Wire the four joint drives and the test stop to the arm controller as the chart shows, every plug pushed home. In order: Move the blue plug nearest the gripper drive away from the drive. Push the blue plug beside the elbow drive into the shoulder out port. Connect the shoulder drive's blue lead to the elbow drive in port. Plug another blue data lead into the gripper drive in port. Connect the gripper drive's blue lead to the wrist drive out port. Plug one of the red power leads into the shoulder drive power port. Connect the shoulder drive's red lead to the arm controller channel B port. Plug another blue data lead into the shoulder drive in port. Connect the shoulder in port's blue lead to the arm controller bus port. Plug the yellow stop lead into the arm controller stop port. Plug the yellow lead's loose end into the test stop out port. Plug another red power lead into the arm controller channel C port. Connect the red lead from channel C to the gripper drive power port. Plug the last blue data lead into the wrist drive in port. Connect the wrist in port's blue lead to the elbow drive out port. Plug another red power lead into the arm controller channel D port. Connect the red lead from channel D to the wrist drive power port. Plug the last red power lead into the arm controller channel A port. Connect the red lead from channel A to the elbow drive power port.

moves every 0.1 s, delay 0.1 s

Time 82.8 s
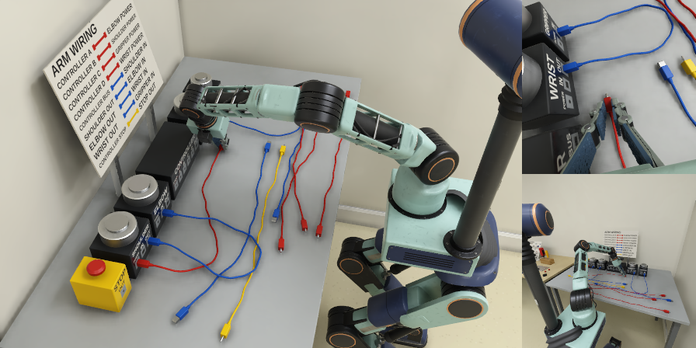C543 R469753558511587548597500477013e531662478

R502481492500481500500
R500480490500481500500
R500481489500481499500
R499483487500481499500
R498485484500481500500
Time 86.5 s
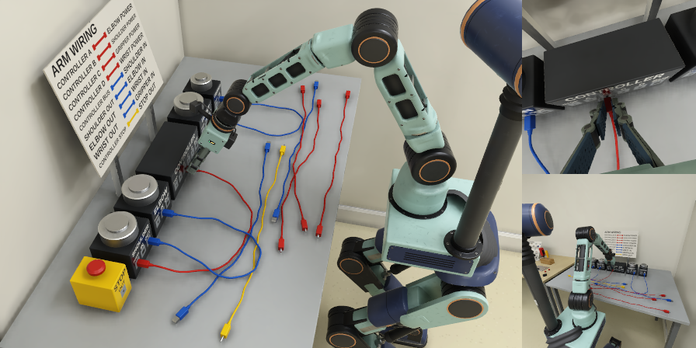C543 R452749528453587512524500597013e556639500

R490501503
R489502503
R492502502
R491502502
hold
hold
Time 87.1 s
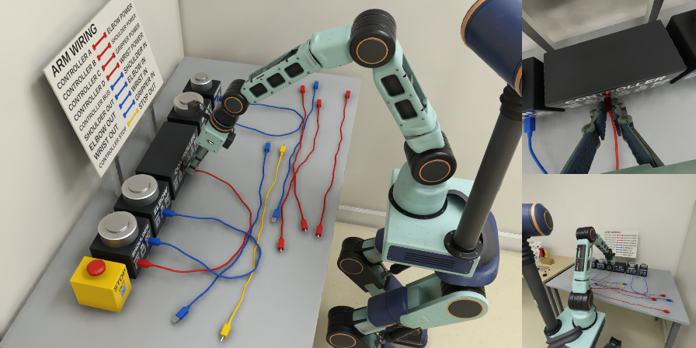C543 R451749528453587512524500597013e555639501

R496501501
R500500500
R501500500500500501500
hold
hold
hold
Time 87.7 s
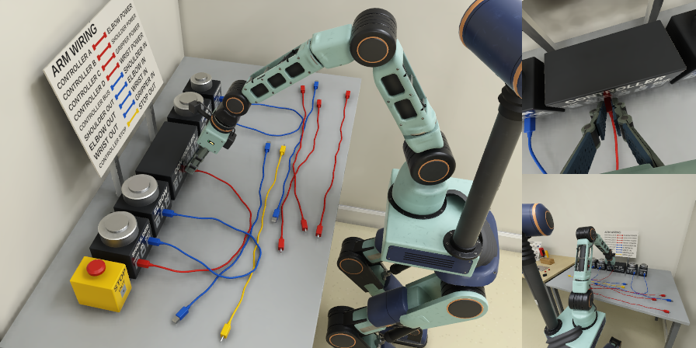C543 R451749528452587512524500597013e555639501

R501500500500500500512
hold
hold
hold
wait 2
R508490496500495500500
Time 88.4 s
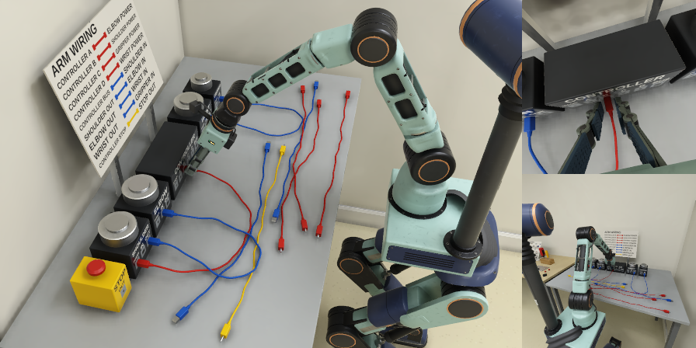C543 R451749528452587512524500597025e556639501

R515481490500490500500
R519475480500487500500
R518478467500486500500
R514483456500485500500
R509490450500485499500
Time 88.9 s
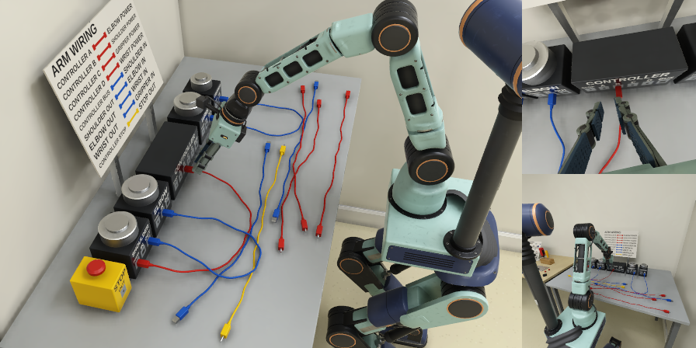C543 R459738517449586502504499600025e570632502

R503497447500485499500
R500499445499485500500
R498501445499485500500
R497502446499485500500
R498502446500485500500
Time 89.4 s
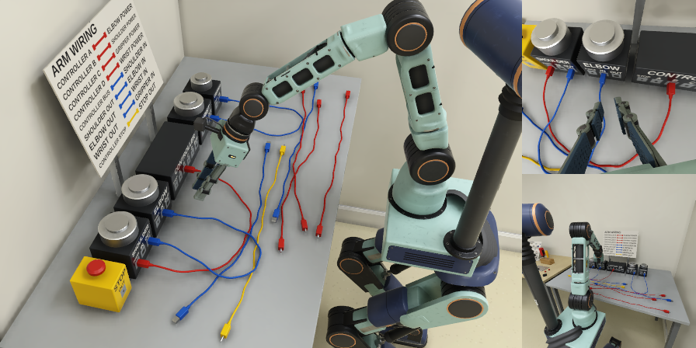C543 R459737487451586488476500597025e569633499

R498502446500486500500
R497501445499485500500
R497502447499485500500
R498502446499485500500e484508488
R498504445500485500500e483510486
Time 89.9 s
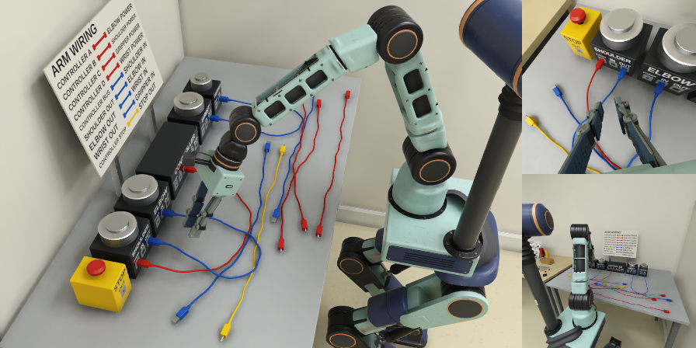C543 R457738461456587477452500588025e563635496

R497506445500485500500
R497508447499486500500
R497510451499486500500
R498511458499485500500
R497511468499486501500
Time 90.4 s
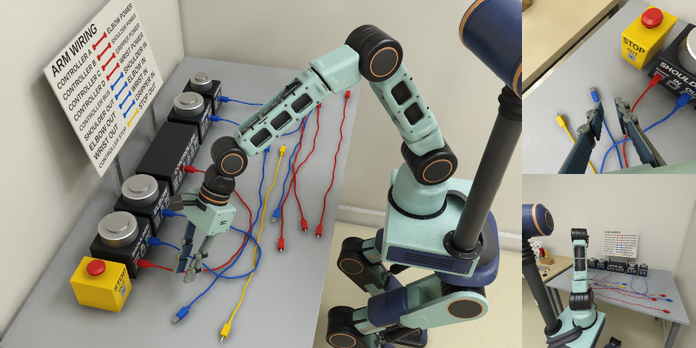C543 R455742430466587465428500570025e549643488

R498509479499489501500
R499505489
hold
R500500500500499500500
hold
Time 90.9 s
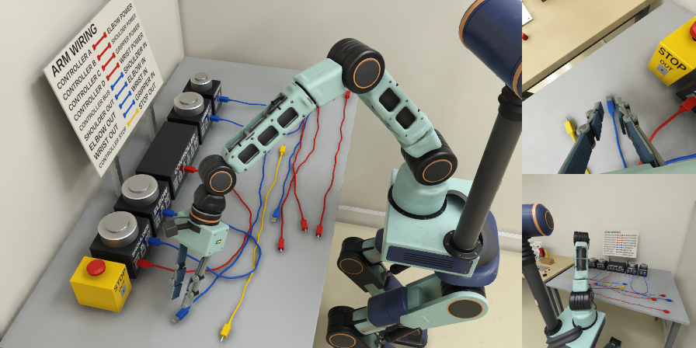C543 R454746422470587460420500560025e545647487

R500500500500500500500
R501502500
R501511500500501500500
R500520499500502500500
R500521499
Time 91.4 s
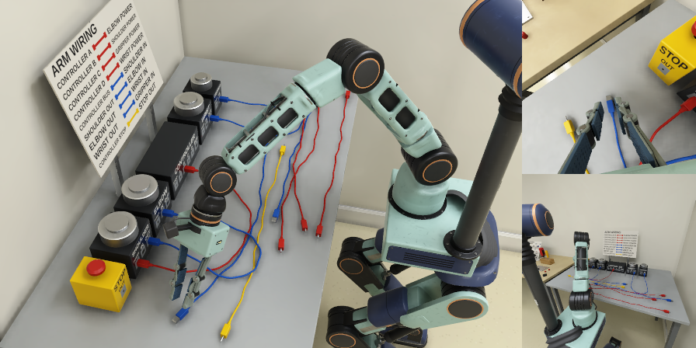C543 R455747422470587460420500560025e544647487

R500517500
R500511500
R500507500
hold
hold
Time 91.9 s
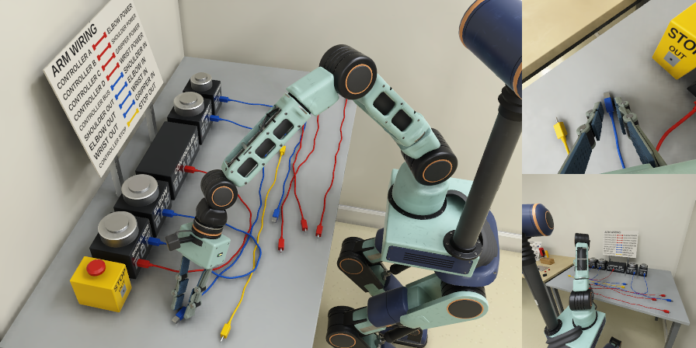C543 R455756421470587460421500561025e541650486

R500500500499500501475
hold
R500500500500500500500
hold
hold
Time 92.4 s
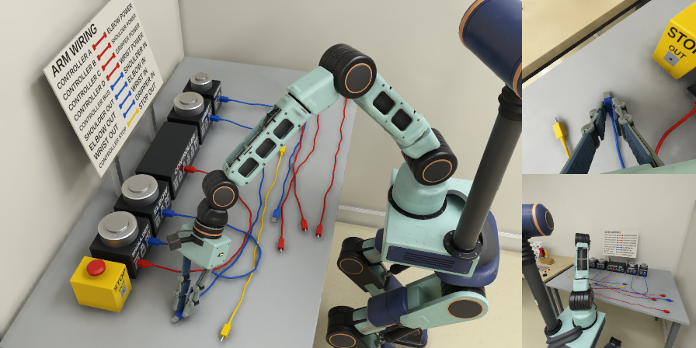C543 R455756421469586460421500561013e541650487

hold
hold
hold
R500494501500506500500
R500488503500513500500
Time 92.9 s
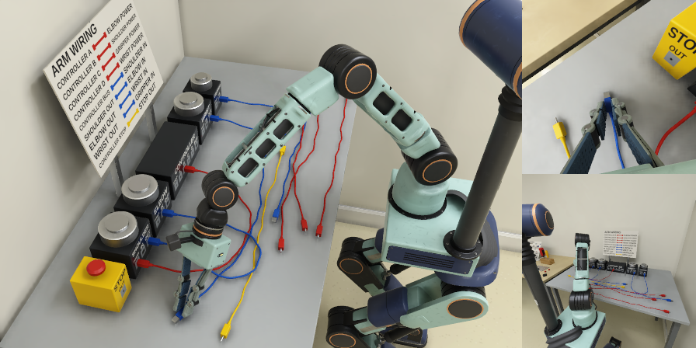C543 R454756422469586460421500562013e542649486

R500480505500516500500
R498476508501517500500
R496474512501518500500
R494475515500519500500
R493480520500518500500
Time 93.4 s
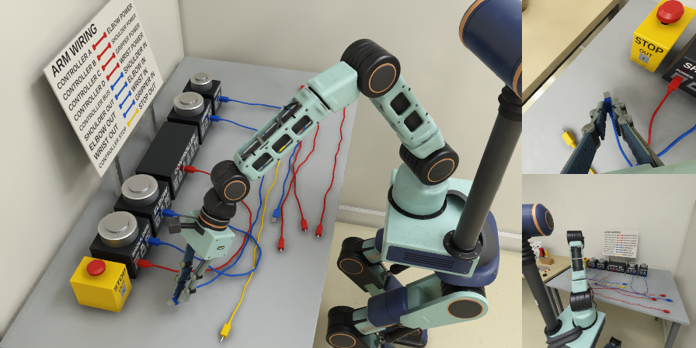C543 R454744426458586472444500583013e554642479

R491485524501518500500
R490491526501518500500
R490497527500518500500
R488503528500518500500
R487507528501518500500
